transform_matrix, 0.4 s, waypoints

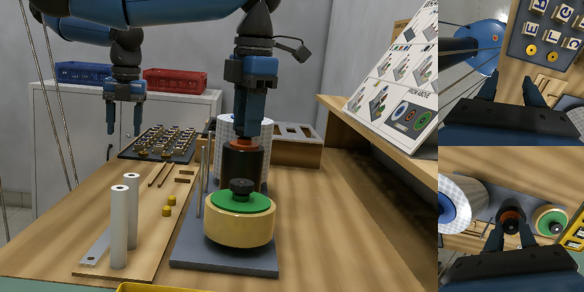R 537 -143 166, 0 0 -100, 45 -89 0, 33. L 247 106 83, -1 1 -100, 99 10 -1, 52. Base. Camera 525 -860 303, -5 97 -24, 99 7 8
right matrix: 0.892 0.452 0.004 0.537 0.452 -0.892 -0.001 -0.143 0.003 0.003 -1.000 0.166; gripper: 0.033
left matrix: -0.100 0.995 -0.007 0.247 0.995 0.100 0.006 0.106 0.006 -0.007 -1.000 0.083; gripper: 0.052
base: 0.000 0.000 0.000

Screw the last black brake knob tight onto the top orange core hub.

right matrix: 0.891 0.454 0.003 0.536 0.454 -0.891 -0.001 -0.143 0.003 0.002 -1.000 0.165; gripper: 0.044
left matrix: -0.098 0.995 -0.008 0.247 0.995 0.098 0.007 0.106 0.007 -0.008 -1.000 0.083
